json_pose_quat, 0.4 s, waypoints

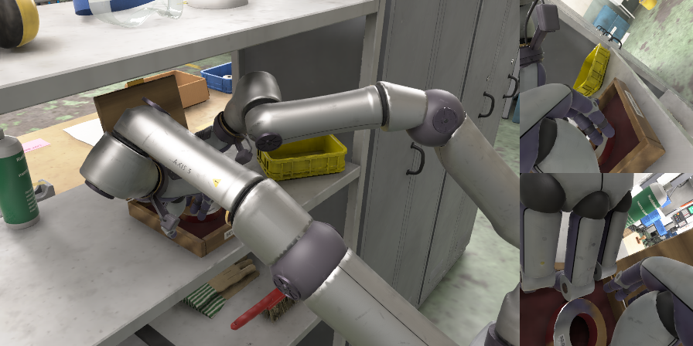R 674 -32 1066, 15 -25 -96, 91 42 3, 106, tips 16 -12 136, 28 115 137, 6 116 138, -18 116 134. L 629 77 1065, 27 -23 -94, 20 96 -18, 48, tips 17 -19 137, 25 -83 138, 6 -84 138, -15 -84 134. Camera 162 650 1554, 42 -77 -47, -88 -48 0
{"right": {"position": [0.674, -0.032, 1.066], "rotation": [0.131, 0.533, 0.833, -0.068], "gripper": 0.106, "thumb": [0.016, -0.012, 0.136], "index": [0.028, 0.115, 0.137], "middle": [0.006, 0.116, 0.138], "ring": [-0.018, 0.116, 0.134]}, "left": {"position": [0.629, 0.077, 1.065], "rotation": [0.146, 0.089, 0.980, -0.103], "gripper": 0.048, "thumb": [0.017, -0.019, 0.137], "index": [0.025, -0.083, 0.138], "middle": [0.006, -0.084, 0.138], "ring": [-0.015, -0.084, 0.134]}}

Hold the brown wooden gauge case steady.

{"right": {"position": [0.675, -0.032, 1.061], "rotation": [0.132, 0.533, 0.833, -0.067], "middle": [0.005, 0.116, 0.138]}, "left": {"position": [0.629, 0.076, 1.058], "rotation": [0.145, 0.088, 0.980, -0.103], "gripper": 0.041, "thumb": [0.017, -0.024, 0.137], "index": [0.025, -0.078, 0.138], "middle": [0.005, -0.079, 0.138], "ring": [-0.015, -0.079, 0.134]}}
